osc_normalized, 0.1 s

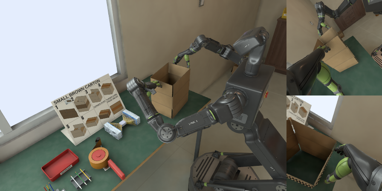R 486 -131 251, -1 28 -96, 100 3 0, 96, tips 15 -11 123, 21 106 124, 4 105 126, -13 103 122, -27 100 105. L 471 232 215, 0 -24 -97, -3 97 -24, 96, tips 15 36 106, 21 -130 107, 4 -131 108, -13 -131 104, -30 -123 86. Base. Camera -116 1032 942, 52 -62 -58, -79 -61 -6

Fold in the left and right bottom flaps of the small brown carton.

[-0.001, 0.072, -0.008, 0.000, 0.000, 0.000, -1.00, 0.000, 0.000, 0.000, 0.000, 0.000, 0.000, 0.000, 0.000, 0.000, 0.000, 0.000, 0.000, 0.000, 0.000, 0.000, 0.006, -0.073, -0.006, 0.000, 0.000, 0.000, -1.00, 0.000, 0.000, 0.000, 0.000, 0.000, 0.000, 0.000, 0.000, 0.000, 0.000, 0.000, 0.000, 0.000, 0.000, 0.000, 0.000, 0.000, 0.000]
